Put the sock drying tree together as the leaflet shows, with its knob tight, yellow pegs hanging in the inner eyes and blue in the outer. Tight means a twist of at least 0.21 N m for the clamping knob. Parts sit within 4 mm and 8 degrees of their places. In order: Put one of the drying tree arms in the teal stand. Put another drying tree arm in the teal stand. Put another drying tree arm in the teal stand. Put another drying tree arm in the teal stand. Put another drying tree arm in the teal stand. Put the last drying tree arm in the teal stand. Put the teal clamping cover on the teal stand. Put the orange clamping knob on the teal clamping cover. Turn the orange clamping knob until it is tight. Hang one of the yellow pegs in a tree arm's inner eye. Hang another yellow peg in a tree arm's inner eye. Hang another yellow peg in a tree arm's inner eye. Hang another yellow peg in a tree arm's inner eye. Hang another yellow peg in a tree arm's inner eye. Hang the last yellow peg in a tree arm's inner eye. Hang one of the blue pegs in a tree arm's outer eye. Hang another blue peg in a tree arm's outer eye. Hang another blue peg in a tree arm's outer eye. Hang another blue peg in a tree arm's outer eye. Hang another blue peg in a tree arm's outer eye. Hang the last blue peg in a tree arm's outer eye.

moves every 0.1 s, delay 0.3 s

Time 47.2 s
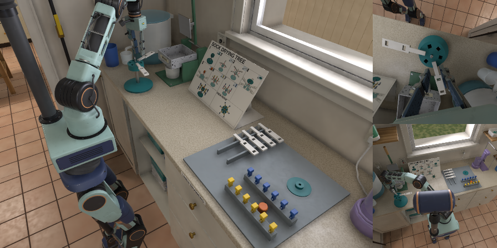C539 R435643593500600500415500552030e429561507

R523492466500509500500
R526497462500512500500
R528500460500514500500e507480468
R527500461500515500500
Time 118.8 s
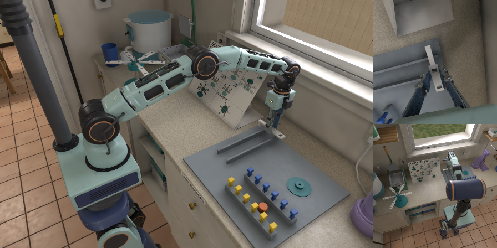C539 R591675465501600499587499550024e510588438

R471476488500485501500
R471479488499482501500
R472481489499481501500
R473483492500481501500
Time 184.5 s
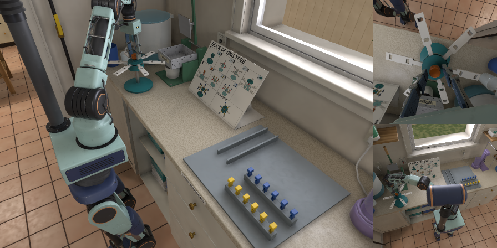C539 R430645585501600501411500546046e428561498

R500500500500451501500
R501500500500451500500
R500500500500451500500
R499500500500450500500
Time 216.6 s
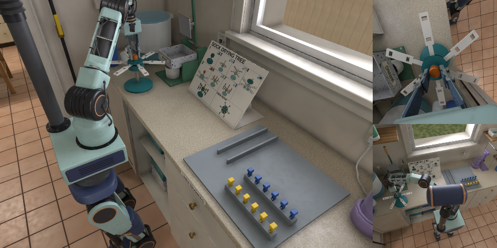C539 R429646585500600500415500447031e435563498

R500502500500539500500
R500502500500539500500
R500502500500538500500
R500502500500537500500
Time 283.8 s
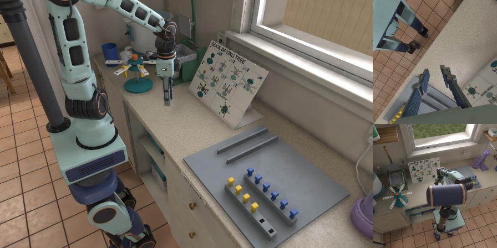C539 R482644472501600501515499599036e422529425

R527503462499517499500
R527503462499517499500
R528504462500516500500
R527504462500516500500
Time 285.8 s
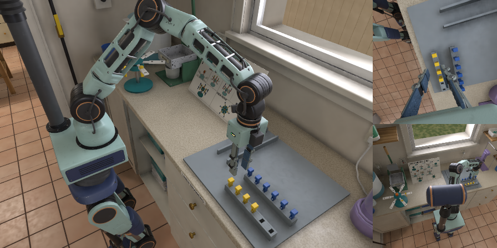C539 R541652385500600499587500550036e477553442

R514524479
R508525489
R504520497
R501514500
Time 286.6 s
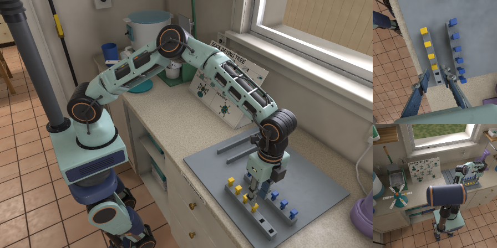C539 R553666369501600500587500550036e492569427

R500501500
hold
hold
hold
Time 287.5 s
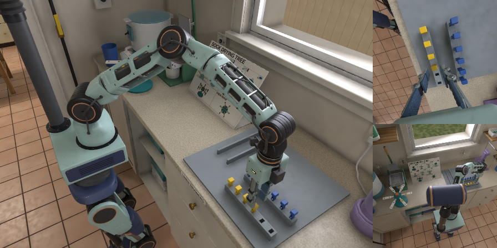C539 R553668369501600499587499550036e492570427

R500508500
R500506500
R499505500
hold
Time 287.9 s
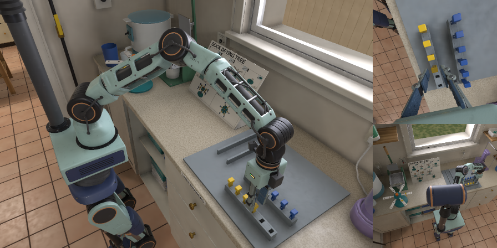C539 R553673369501600500587500550036e493571427

R500502499
hold
hold
hold
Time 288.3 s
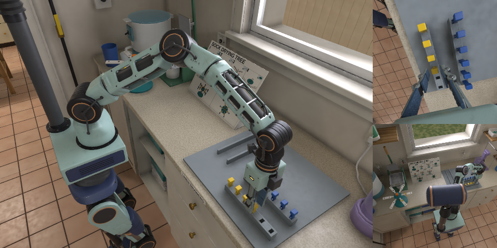C539 R552674369501600500587499550036e494572426

R500500500500500500464
hold
hold
hold
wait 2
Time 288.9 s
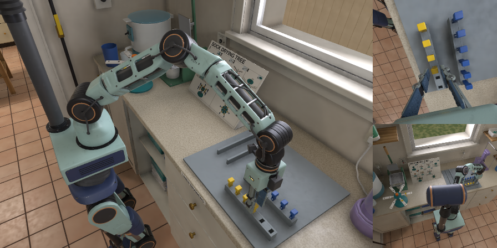C539 R553675369501600500587499550029e494572426

hold
hold
hold
hold
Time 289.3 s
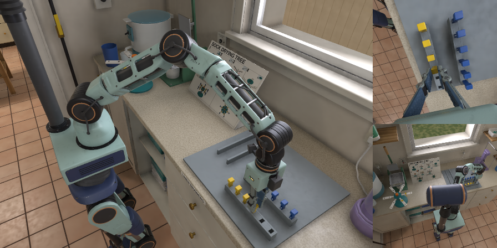C539 R553675369501600500587499550019e494572426

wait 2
R500495500
R500489500e499498504
R500484500
R500481501
R501477501
R500473501
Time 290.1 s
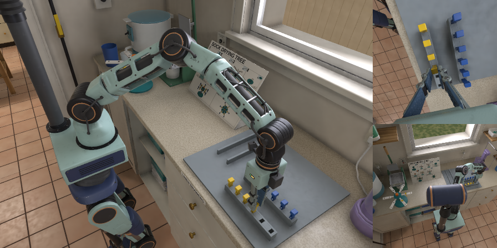C539 R552671369501600500587499550019e494572427

R500468500
R500464501
R498460504
R495458510
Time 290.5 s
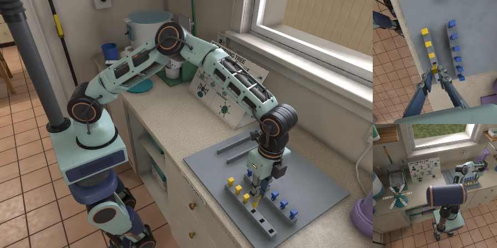C539 R553661369501600499587499550019e491568428

R489463521500499501500
R485470531500498501500
R482482539500497500500e475478527
R480491542500496501500e473479528
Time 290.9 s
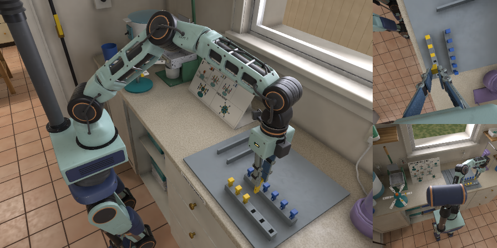C539 R551643372501600499587499550019e486561429

R479496544500495501500e471480525
R479498543501494501500e470481521
R478498542501494501500
R479498542500494501500
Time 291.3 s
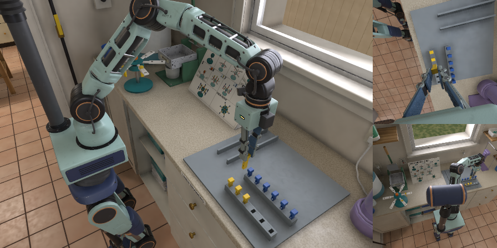C539 R543636390502600499584499554019e474550440

R478498544500493501500
R478498544500493501500
R478497545501493501500
R479497544501493501500
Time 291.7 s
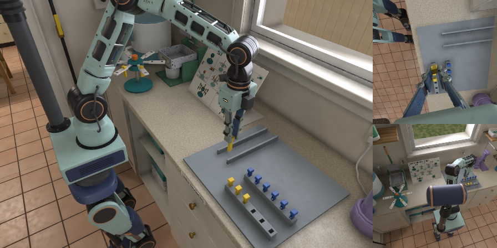C539 R534635409501600499578499562019e460542448

R479498544501492501500
R479498544500492500500
R479498544500492500500
R479498544501492501500
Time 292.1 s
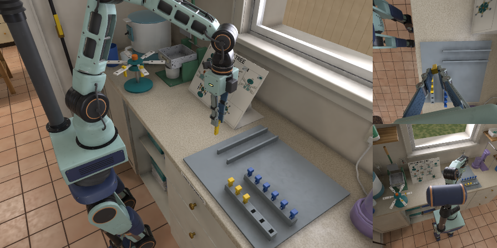C539 R525634429501600499571500570019e445536449

R479498545501492501500
R479498544501492501500
R478498543500491501500
R478498544500491501500
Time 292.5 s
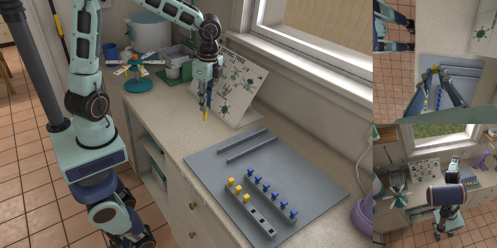C539 R516633448501600499562500579019e434532446

R479498545501491500500
R479498544501492500500e492500504
R479498543501492500500
R479497544501492500500
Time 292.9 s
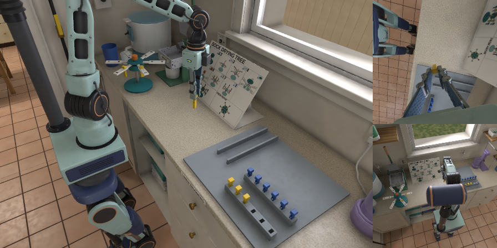C539 R507632468501600499551500586019e429531443

R479498544500491501500
R480499543500492501500
R480498544501492500500
R478497544501492500500
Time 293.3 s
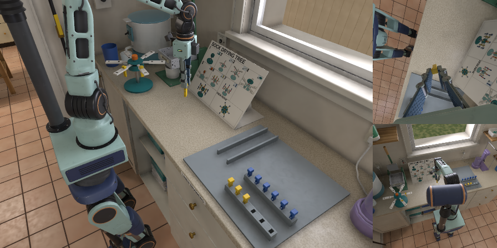C539 R497631487501600500539500592019e426531446

R477498544501492500500
R478499545501492500500
R478499545500493501500
R478498545500493501500e493509526
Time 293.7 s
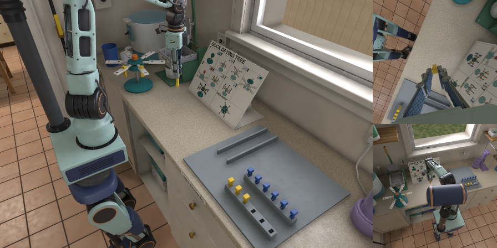C539 R488630507501600500528500596019e425532453

R479498545501493500500
R478498544501493500500
R478498544501494500500
R479498543501495500500
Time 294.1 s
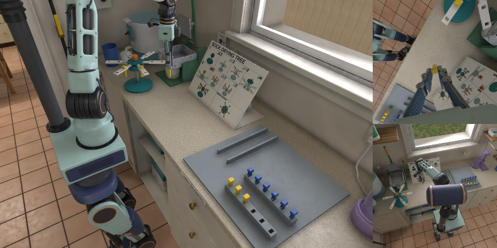C539 R479630527501600499517500599019e423535463

R479498543501495500500
R479498544500495500500
R479499543500496500500
R479499544
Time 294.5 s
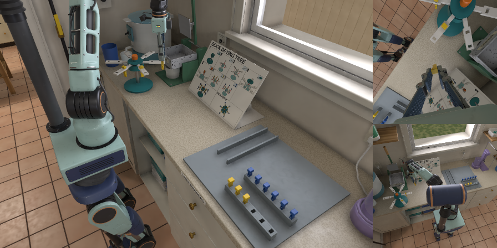C539 R470629546501600500508500600019e421541474

R480499542
R482499538
R484499534e499524524
R486501530
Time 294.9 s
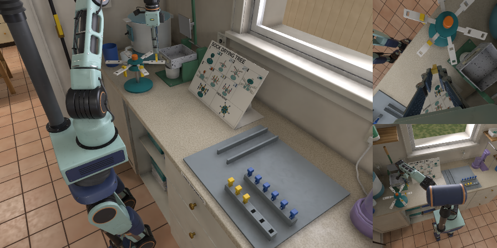C539 R461628565501600499503501600019e420549487

R488507524
R492513517
R496514510
R499511504
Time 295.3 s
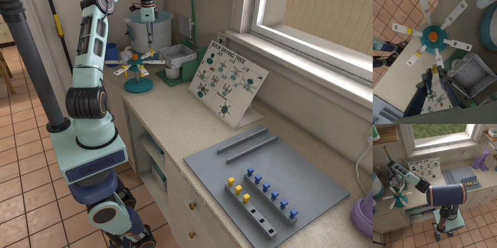C539 R454628580501600499503500600019e421560498

R500507501
R499504500
R499502500
R500501500
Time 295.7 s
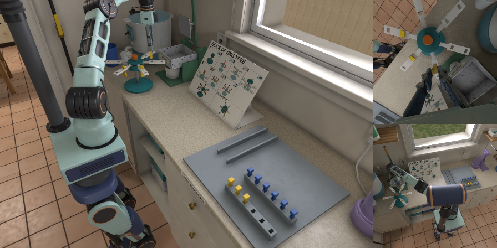C539 R453633583501600500504500600019e421565502

hold
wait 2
R501504500
R502507500
R501507500
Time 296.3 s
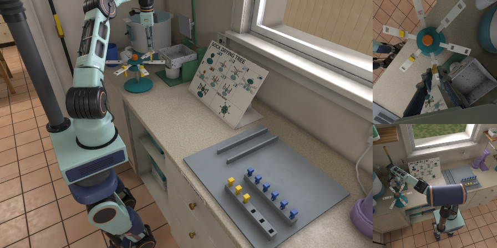C539 R453634583501600500503500600019e421565502

R501505500
R500503500
hold
hold
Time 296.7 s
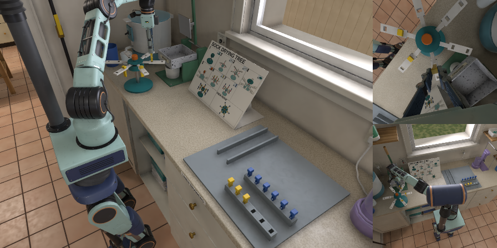C539 R453637583501600500503500600019e421565502

hold
R500501501
R500502501
R500503500
R500504500
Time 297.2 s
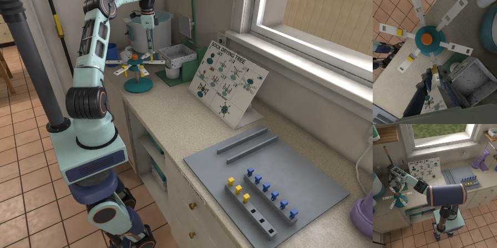C539 R453637583501600500503500600019e421565502

R500504500
R500503500
R500502500
hold
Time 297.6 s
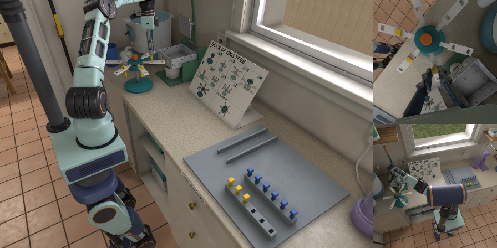C539 R453639584501600500503500600019e421566502

hold
hold
R500503500
R500507500
R500511500
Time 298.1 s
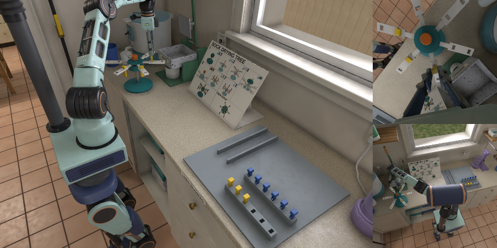C539 R453640584501600500503500600019e421566502

R500512499
R500512499
R500512500
R500511500
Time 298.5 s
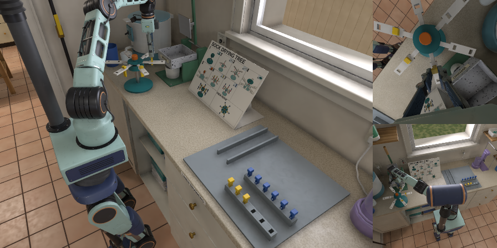C539 R453643584501600500503500600019e420566502

R500509500
R500507500
R500505500
R500503500
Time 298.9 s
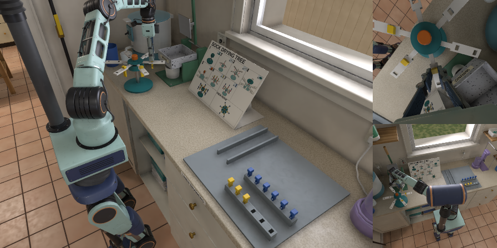C539 R453648584501600500503500600019e420567503

hold
R500501500
hold
hold
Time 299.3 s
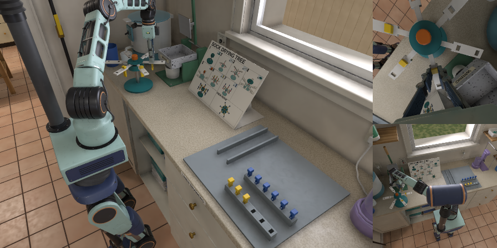C539 R453650583501600500503500600019e420567503

R500501500500499500517
hold
R500500501500500500500
hold
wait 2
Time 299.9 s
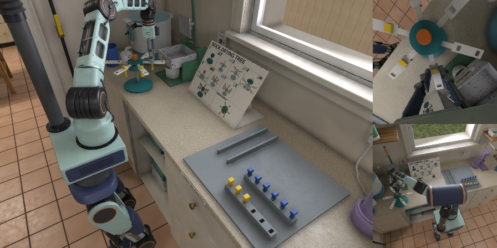C539 R453650583501600500503500600033e420567503

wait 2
R500492499
R501483499
R501476498
R502473495
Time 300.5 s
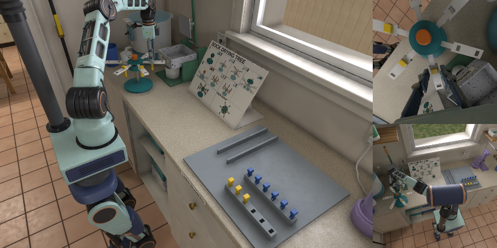C539 R453650584501600500503500600036e420567503

R508475484
R514481471500501500500
R518491461500503500500e495472475
R520500457500505500500
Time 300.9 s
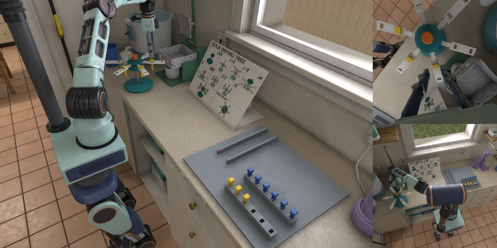C539 R454639582501600500503499600036e420564501

R520504455499506500500
R522504454499506500500
R522504455499507500500
R521504455499507500500
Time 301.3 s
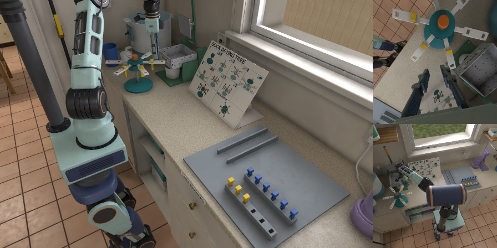C539 R461637565501600501508499600036e419552490

R520504456499507500500
R520504456499508500500
R521504456499509500500
R521503456500509500500
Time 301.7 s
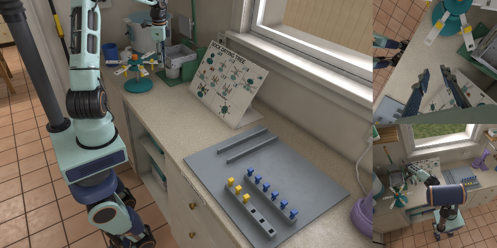C539 R471638544501600501518499598036e420543478

R522503455500509500500
R522504456499509500500e503493484
R522504457499509499500
R522504456499509500500
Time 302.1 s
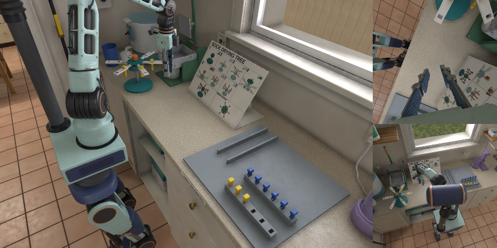C539 R480640524500600501532499595036e423537467

R522503455499510500500
R522504456499510500500
R520504458499509500500
R520503456500509499500
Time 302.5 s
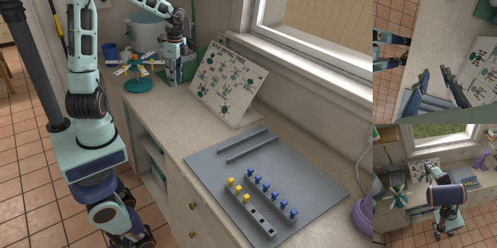C539 R489642505501600501545499589036e425534459

R520503456500510499500
R521504456499510500500
R522504456499509500500
R521504455499509500500e509502502
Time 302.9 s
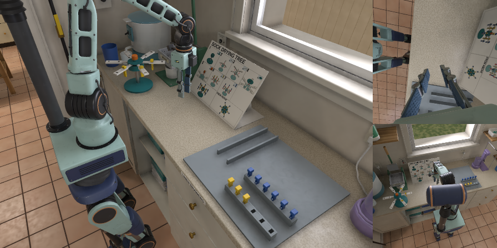C539 R498644485501600501557499582036e427532453

R521504454499509500500
R522504456499509500500
R523504456500509499500
R521504456500508499500
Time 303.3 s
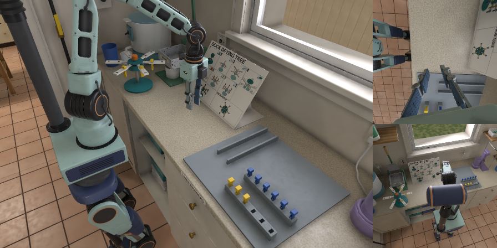C539 R507645465501600500568499573036e431533451

R521504455499508500500
R521504457499508500500
R522504456499507499500
R521504455500507499500
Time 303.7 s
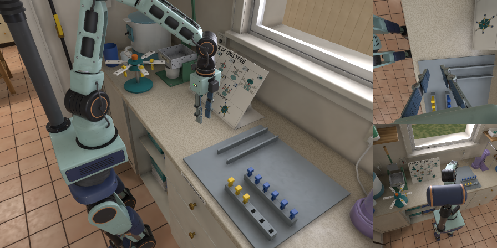C539 R516647445501600500577499563036e438535453

R521504454500507499500
R521504457499505500500e530514498
R522504456499504500500e532516495
R522504456e531515490
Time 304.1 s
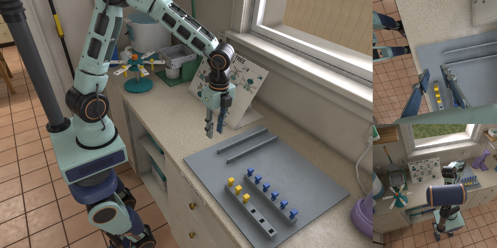C539 R525649426500600501584499554036e450539453

R521504455
R521504456
R521504456
R521504456
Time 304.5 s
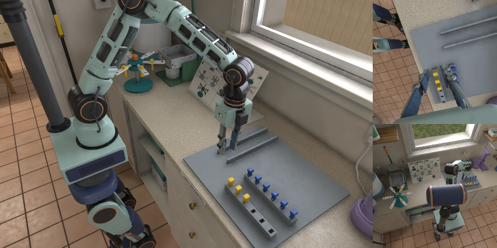C539 R535651406500600500587500550036e465545450

R519511461
R517519466
R511525477
R506526487
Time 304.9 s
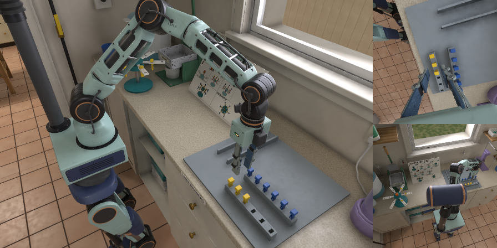C539 R543653386500600500586500550036e478553440

R503521495
R501516498
R500509500
R500506501
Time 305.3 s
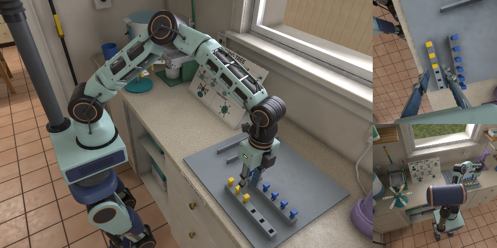C539 R548663377500600500586500550036e486562432

R500503501
R500502501
hold
hold
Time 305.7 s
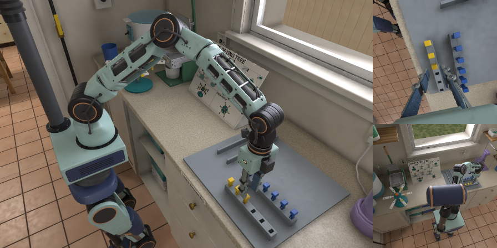C539 R548667377500600500586500550036e488563432

hold
R499503500
R499507500e502504503
R499510500500501500500
R499510500
R499509500
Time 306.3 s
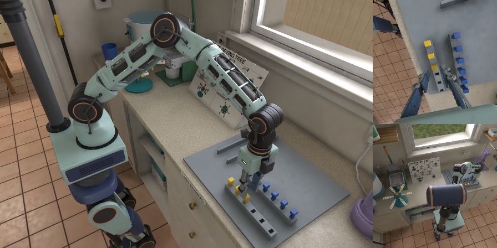C539 R548668378501600500586500550036e488564432

R500508500
R500507500
R500505500
R500503500
